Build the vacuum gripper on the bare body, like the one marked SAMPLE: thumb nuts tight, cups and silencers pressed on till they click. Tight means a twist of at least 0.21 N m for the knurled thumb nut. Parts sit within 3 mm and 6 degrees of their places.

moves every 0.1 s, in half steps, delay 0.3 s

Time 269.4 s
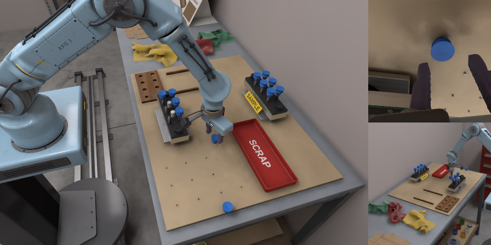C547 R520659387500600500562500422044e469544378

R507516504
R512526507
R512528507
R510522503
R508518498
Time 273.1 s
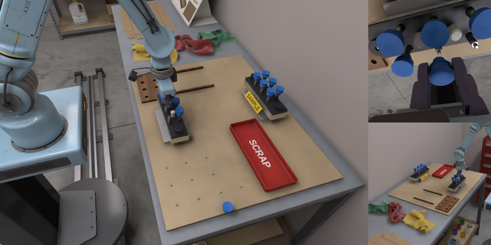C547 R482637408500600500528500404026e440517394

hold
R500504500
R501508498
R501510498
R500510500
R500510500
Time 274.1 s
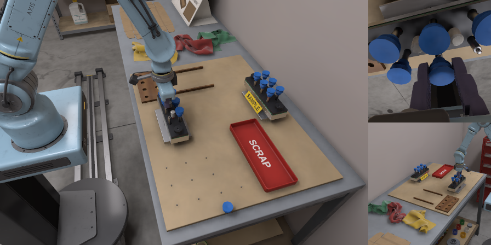C547 R482641408500600500528500404026e443519395

R500510500
hold
hold
R500500500500500500500
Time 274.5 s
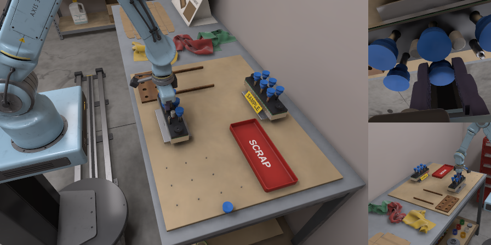C547 R482643408500600500528500404026e444521395

hold
hold
hold
R499500502500500500515
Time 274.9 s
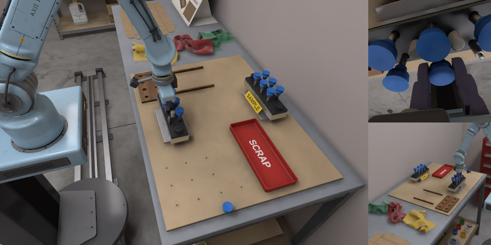C547 R482643408500600499528499404026e444521396

R499500502502500501509
hold
hold
hold
R501500503
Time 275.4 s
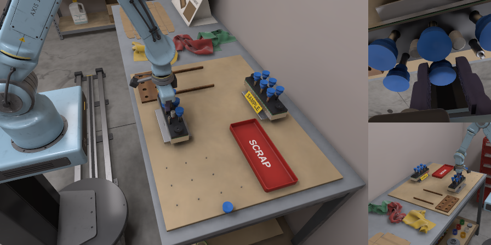C547 R482643408500600499528499404035e444521396

R499502506
R496492507
R498476503
R503458495500502500500
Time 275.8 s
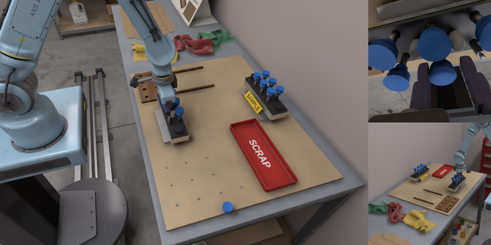C547 R482643408500600500528500404035e444521396

R508444486500506500500
R520448466500514500500
R535464444500522500509
R541490436502530501500
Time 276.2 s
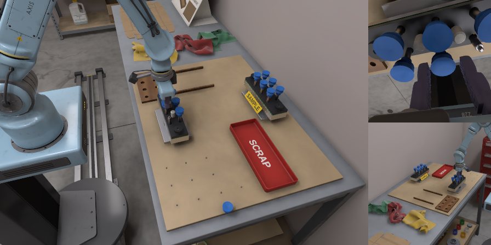C547 R481640409500600500528500404035e441518395

R537508438500536500500
R540520437500538500500
R545526432500538500500
R549528422500538500500
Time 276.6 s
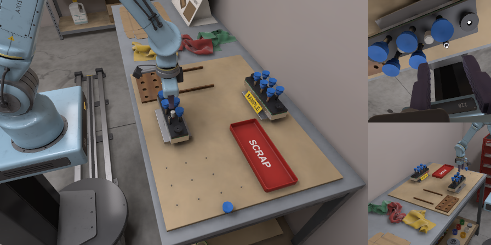C547 R487631400500600500515500401038e439515389

R550530423500538500500
R549530425500538500500
R547528425498538499500
R544526426498538499500
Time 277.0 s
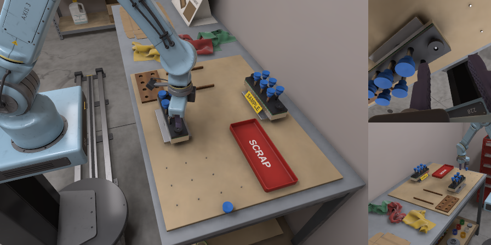C547 R497636383500600500483500401044e447521384

R546526427500538500500
R548528426500538500500
R549528425500538500500
R548530424501538498500
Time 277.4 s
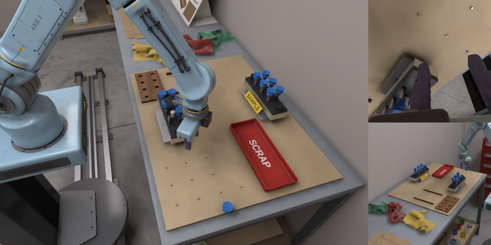C547 R508642367500600500456500410044e456529378

R546532418499538497500
R547532421498538499500
R545528429500536500500
R541526436500534500500
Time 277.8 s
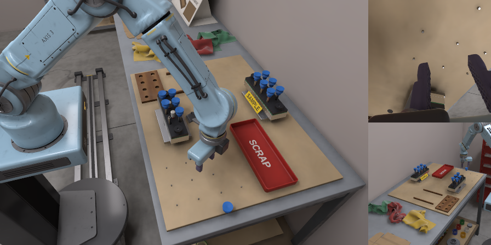C547 R518648351500600500432500427044e465539371

R535522442500530500500
R526518457500520500500
R517514471499514497500
R509510485
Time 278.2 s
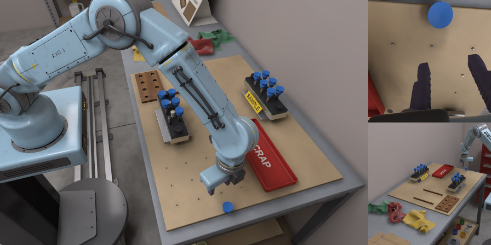C547 R528655334500600500414500448044e473551364

R503504495500502500500
hold
hold
R500502500500500500496
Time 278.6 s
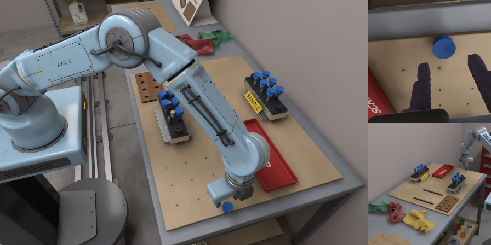C547 R532658328500600500409500458044e475558360

R500514496
R500526493
R499532490
R501528491
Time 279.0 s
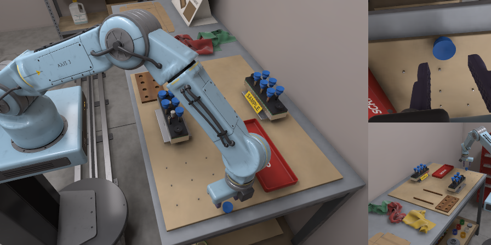C547 R532658327500600500409500459042e475558360

R498522492
R496514495500500500478
R497506498
hold
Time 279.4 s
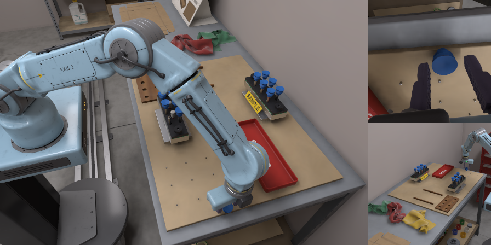C547 R532664326500600500409500459040e477562358

hold
hold
hold
R499498502
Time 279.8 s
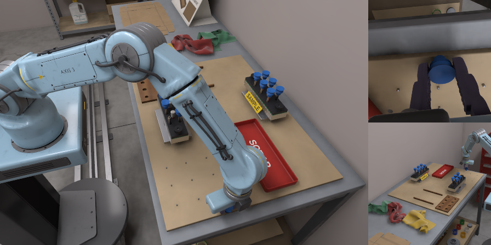C547 R532666325500600500409500459026e477563357

R498486503
R494472510500496500500
R482466531500482500500
R468468553500468500500
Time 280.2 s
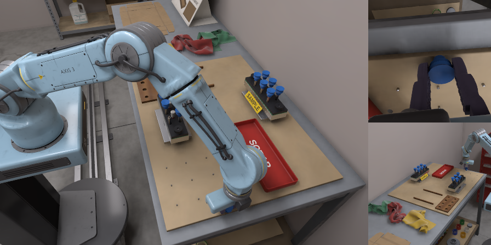C547 R531666325500600500409500459026e477563358

R454466573500458500500
R448466583500454500500
R443462587500450500500
R444462583499452502500
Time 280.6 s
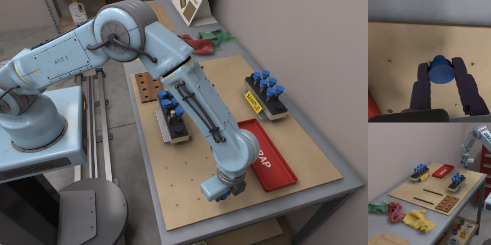C547 R527659333500600500417500444026e474554361

R443460585499450502500
R444460583500450500500
R445460584502450501500
R444458586502452501500
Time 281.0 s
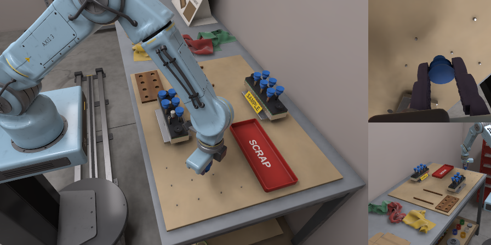C547 R516651350500600500439500421026e465539369

R446458587499452502500
R443458587499450502500
R446458582500452500500
R448460580500452500500
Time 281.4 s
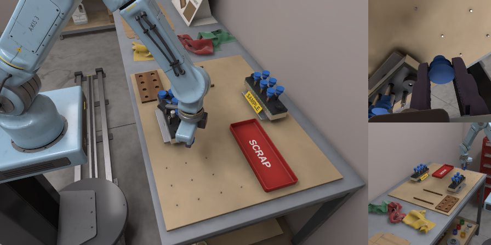C547 R504643368501600500472500404026e454527376

R455474568500460500500
R465492556502468501500
R475512539502478501500
R480524525500486500500
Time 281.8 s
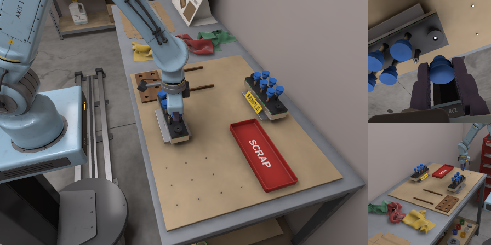C547 R492633386501600500509499400026e442517383

R488528516500492500500
R497524505
R500514500
hold
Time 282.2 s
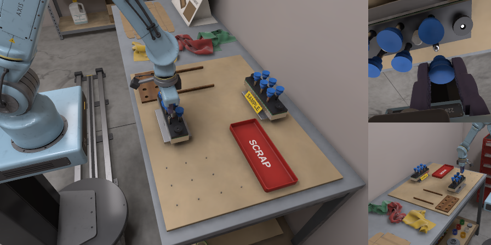C547 R485636396500600500528500404026e440516387

R500500500
hold
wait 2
R501502498
R501508498
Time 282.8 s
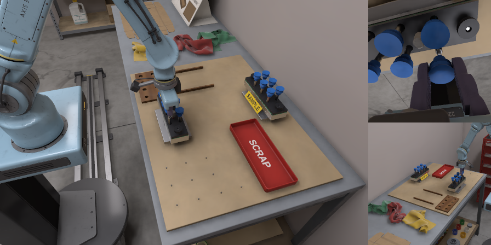C547 R485638396500600500528500404026e442518387

R501510498
R500512500
R500512500
R502512501
R501512498
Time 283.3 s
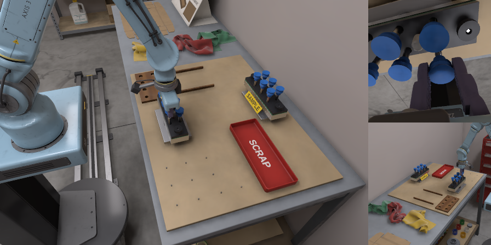C547 R485640396500600500528500404026e444518387

R500510500
R500510500
R500508500
hold
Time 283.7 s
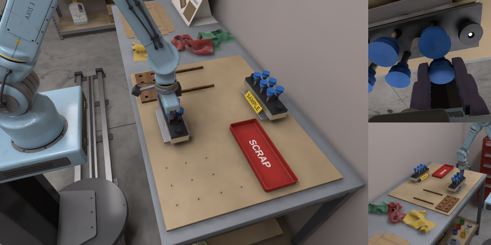C547 R485642396500600500528500404026e446520388

hold
R500500500
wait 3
R500500500500500500515
R500500500500500500509
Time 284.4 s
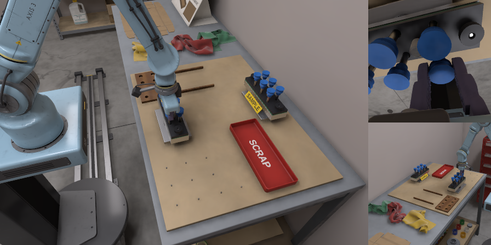C547 R485643396500600500528500404026e446520388

hold
hold
hold
R500502504
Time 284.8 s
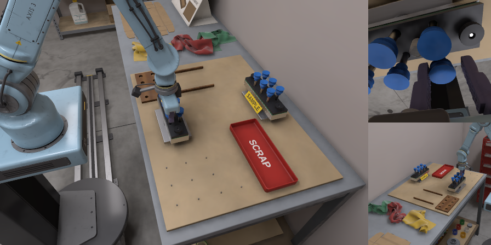C547 R485643396500600500528500404035e446520388

R498502508
R499492506
R499476502
R500460500
R498450499500500500537
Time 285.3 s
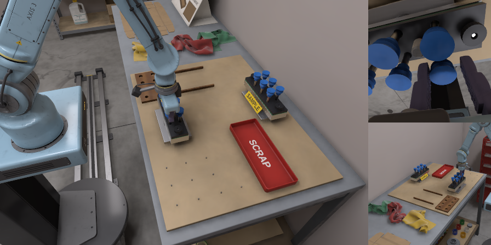C547 R485643396500600500528500404035e446521388

R495440497
R487432495
R478430494
R471432494
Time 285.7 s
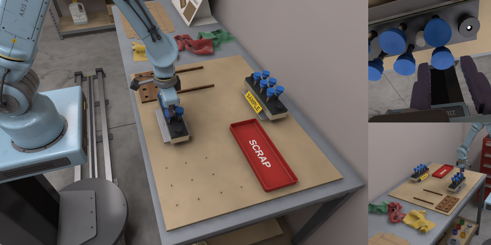C547 R485637397501600500528500404035e440516387

R469440493
R472450493
R478462494
R486472496
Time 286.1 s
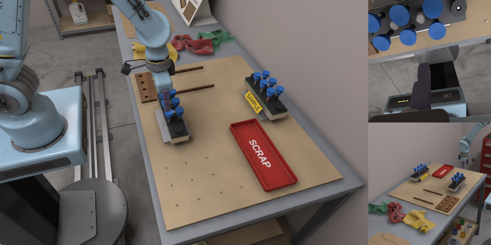C547 R480620396501600500528500404072e427508385

R492486498
R498496499
R500500500
hold
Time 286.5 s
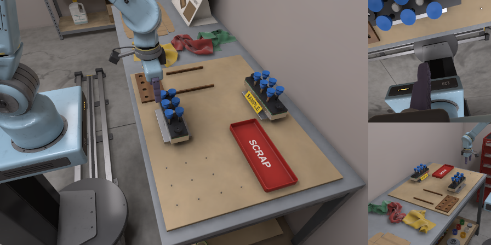C547 R476611394501600500528500404072e417504383

hold
hold
hold
hold
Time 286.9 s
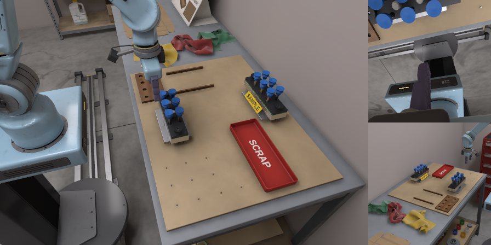C547 R475611394501600500528500404072e416504383

hold
hold
hold
hold
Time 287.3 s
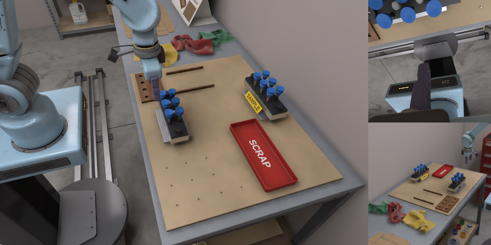C547 R475611394501600500528500404072e416504383

done
